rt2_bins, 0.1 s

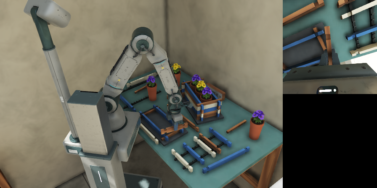R 140 -335 880, 0 0 -100, -87 -50 0, 11. Base. Camera -936 -495 1913, 77 24 -59, 24 -97 -9

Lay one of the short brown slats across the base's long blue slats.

0 135 132 126 128 128 143 239 128 128 128
